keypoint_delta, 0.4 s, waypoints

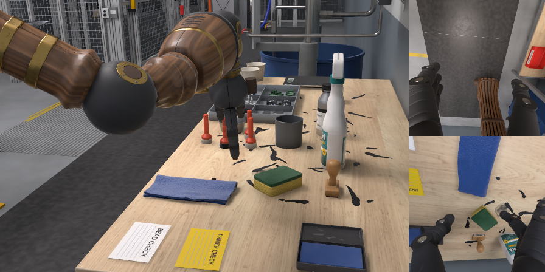R 48 346 950, 9 99 11, 1 -11 99, 85, tips 0 -52 145, 23 103 129, 0 51 146, -23 103 129. L -729 288 1339, 0 100 0, 97 0 -25, 126, tips 0 76 145, 23 -74 147, 0 -74 147, -23 -74 147. Camera 1378, -1 33 94, 100 4 0

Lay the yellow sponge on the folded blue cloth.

R578524524554492506471502500t500499500i500500500m500500500r500500500 L499500500501501500501501500
